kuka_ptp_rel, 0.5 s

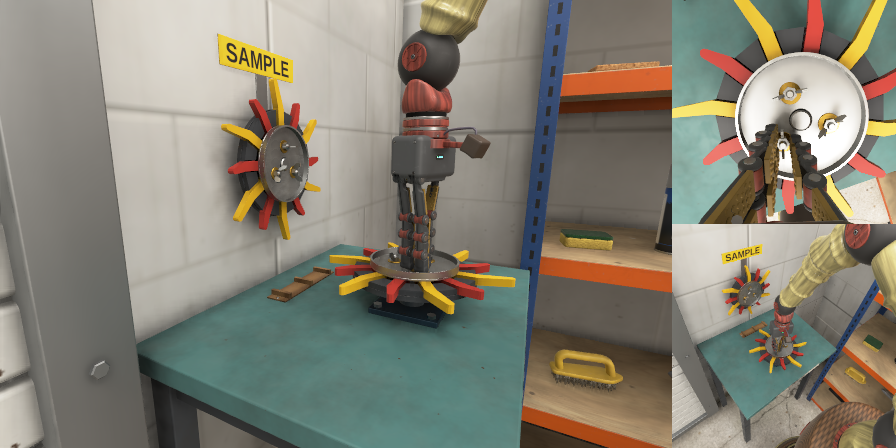R joints 18 19 39 94 0 28 7, 522 -162 97, 0 0 -100, -43 -90 0, 11. Torso joints 317. Base. Camera 430 372 260, 39 -90 -21, -92 -39 0

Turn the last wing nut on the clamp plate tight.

PTP_REL {A1 -0.04, A2 -0.27, A3 0.21, A4 0.24, A5 -0.11, A6 -0.45, A7 45.62}
GRIP(0.0)
